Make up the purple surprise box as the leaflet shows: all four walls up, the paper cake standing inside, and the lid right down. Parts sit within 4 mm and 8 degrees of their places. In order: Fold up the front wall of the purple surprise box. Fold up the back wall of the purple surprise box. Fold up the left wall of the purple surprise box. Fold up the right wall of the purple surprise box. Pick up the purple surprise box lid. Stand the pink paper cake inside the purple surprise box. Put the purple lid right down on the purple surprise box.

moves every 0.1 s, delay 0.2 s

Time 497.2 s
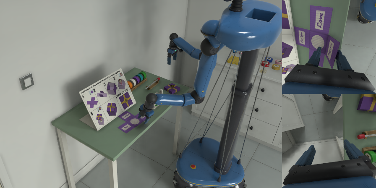C535 R578809812500600500444500417094e637769761 L512829635475594524569534436050e602781640

L502500499508500508500
L502500499506500507500
L501500499504500505500
L500500499502500503500
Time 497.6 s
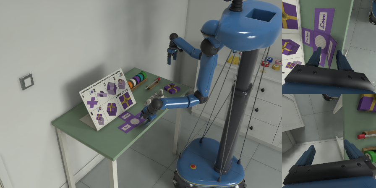C535 R578809812500600500444500417094e637769761 L512829634464586535563550441050e608781641

L500500500501500501500
L500500500
hold
L500500499500500500483
L501501499502500502500
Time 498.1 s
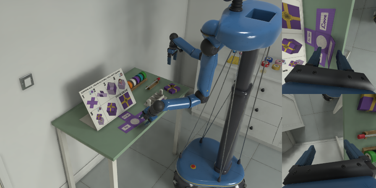C535 R578809812500600500444500417094e637769761 L512829634460584537561555443050e610781641

L502502499503500503465
L502502499504500504500
L501501498504500504500
hold
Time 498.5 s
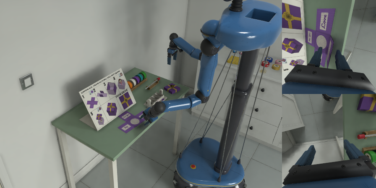C535 R578809812500600500444500417094e637769761 L513830634458581540559558444037e611781642

hold
L500500500
L500500500500500500485
hold
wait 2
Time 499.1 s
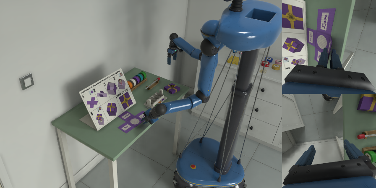C535 R578809812500600500444500417094e637769761 L513830633455579542558561446015e612781642

hold
hold
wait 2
L500499499496500497500
L499497498493500493500
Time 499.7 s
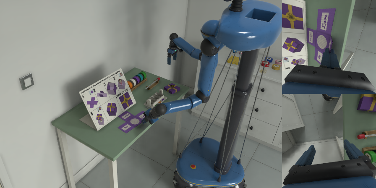C535 R578809812500600500444500417094e637769761 L513830633455579542558561446005e612781642

L498496499492500491500
L498496499492500490500
L498496499491500490500
L497496499491500490500
